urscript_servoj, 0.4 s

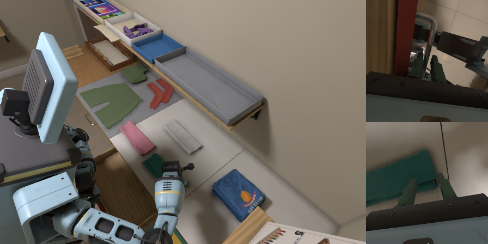R joints 99 62 -86 110 69 -74 -129, 504 -325 833, 21 0 -98, 0 -100 0, 46. L joints 55 4 -98 113 40 -92 18, 102 -78 691, -24 -13 -96, -97 0 24, 18. Torso joints 409. Base. Camera 201 -669 1831, 44 49 -75, 77 -64 3
servoj([1.7195, 1.0834, -1.4981, 1.9167, 1.2038, -1.2900, -2.2601]) # right
rq_move(149) # right
servoj([0.9643, 0.0727, -1.7057, 1.9793, 0.6948, -1.6051, 0.3214]) # left
rq_move(214) # left
set_torso([0.409])
set_base([0.000, 0.000, 0.0000])

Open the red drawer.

servoj([1.7198, 1.0839, -1.4981, 1.9187, 1.2031, -1.2906, -2.2587]) # right
servoj([0.9598, 0.0695, -1.7103, 1.9883, 0.6954, -1.6119, 0.3275]) # left
rq_move(216) # left
set_base([0.000, 0.000, -0.0001])
